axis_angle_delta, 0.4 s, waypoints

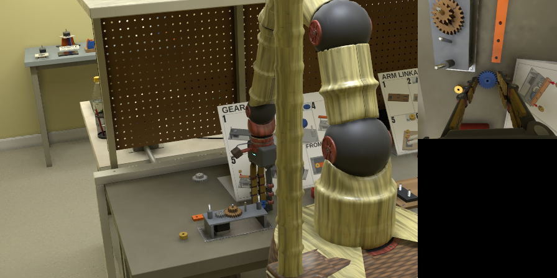R 520 -68 30, -1 0 -100, 100 -1 -1, 49. Base. Camera -763 663 783, 86 -38 -35, -42 -91 -5

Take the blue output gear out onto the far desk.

position: 0.0 0.0 -0.1; rotation: -0.59 -0.34 -0.74 0.3; gripper: 6.3
base: 0.0 0.0 0.0
